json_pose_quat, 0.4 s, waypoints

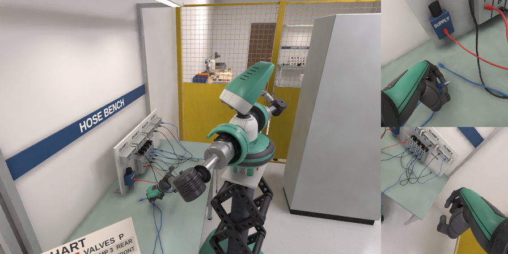R 288 -482 384, 0 0 -100, 91 42 0, 11, tips 17 29 107, 18 65 108, 7 44 74, -10 41 66, -22 39 59. L 375 323 28, 8 -19 -98, -93 -36 -1, 0, tips 17 -36 105, 18 -57 107, 7 -43 70, -10 -40 62, -21 -40 56. Base. Camera -275 1049 886, 46 -79 -40, -87 -50 -1
{"right": {"position": [0.288, -0.482, 0.384], "rotation": [0.000, -0.538, -0.843, -0.001], "gripper": 0.011, "thumb": [0.017, 0.029, 0.107], "index": [0.018, 0.065, 0.108], "middle": [0.007, 0.044, 0.074], "ring": [-0.010, 0.041, 0.066], "little": [-0.022, 0.039, 0.059]}, "left": {"position": [0.375, 0.323, 0.028], "rotation": [0.057, 0.820, -0.563, 0.088], "gripper": 0.000, "thumb": [0.017, -0.036, 0.105], "index": [0.018, -0.057, 0.107], "middle": [0.007, -0.043, 0.070], "ring": [-0.010, -0.040, 0.062], "little": [-0.021, -0.040, 0.056]}, "base": [0.000, 0.000, 0.000]}

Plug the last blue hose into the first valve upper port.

{"right": {"gripper": 0.010, "thumb": [0.017, 0.028, 0.107], "middle": [0.006, 0.044, 0.074], "ring": [-0.010, 0.040, 0.065], "little": [-0.021, 0.039, 0.058]}, "left": {"position": [0.375, 0.323, 0.058], "thumb": [0.018, -0.043, 0.102], "index": [0.020, -0.048, 0.103], "middle": [0.007, -0.043, 0.065], "ring": [-0.009, -0.040, 0.058], "little": [-0.021, -0.040, 0.053]}}
